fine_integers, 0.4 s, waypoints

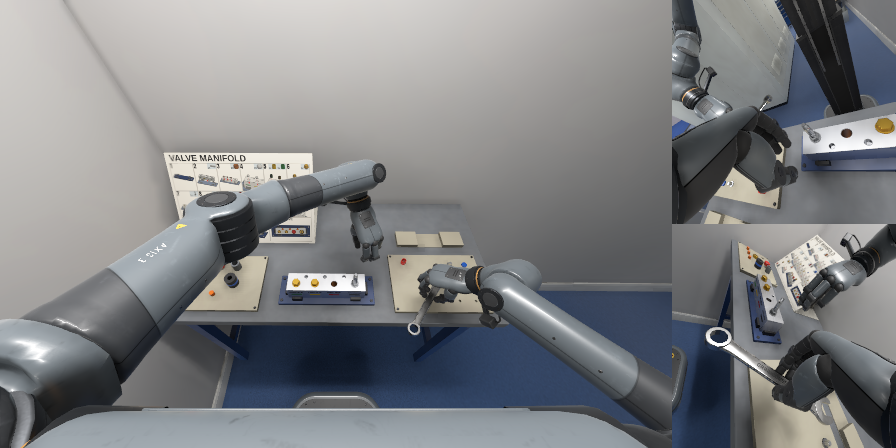R 393 -261 105, -1 0 -100, 62 78 -1, 15, tips 17 31 123, 25 63 125, 6 64 124, -14 43 56. L 513 -75 140, 0 0 -100, 88 47 0, 28, tips 16 -24 123, 26 -69 125, 6 -69 124, -13 -41 66. Base. Head 0 52. Camera 126 0 752, 62 0 -78, 0 -100 0
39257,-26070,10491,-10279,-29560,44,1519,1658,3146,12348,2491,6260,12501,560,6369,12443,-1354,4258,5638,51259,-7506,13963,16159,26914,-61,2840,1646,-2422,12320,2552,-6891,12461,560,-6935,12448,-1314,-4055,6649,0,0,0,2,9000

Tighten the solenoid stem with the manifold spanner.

38489,-24532,10223,-7454,-30410,57,18,1974,4944,11753,2391,5160,12101,560,5669,12143,-1338,4221,5672,51232,-7530,13972,16165,26909,-63,2839,1656,-2415,12322,2519,-6913,12464,560,-6961,12466,-1325,-4069,6656,2,4,-2,18,8995
